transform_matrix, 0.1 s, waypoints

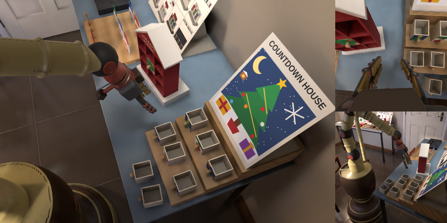R 574 142 916, 37 5 -93, 11 -99 -1, 61. Base. Camera 474 -325 1639, 18 48 -86, 94 -35 0
matrix: 0.922 0.111 0.371 0.574 0.100 -0.994 0.048 0.142 0.374 -0.007 -0.927 0.916; gripper: 0.061
base: 0.000 0.000 0.000

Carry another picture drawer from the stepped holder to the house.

matrix: 0.926 0.034 0.376 0.558 0.034 -0.999 0.008 0.043 0.376 0.006 -0.927 0.908
base: -0.001 0.000 0.000
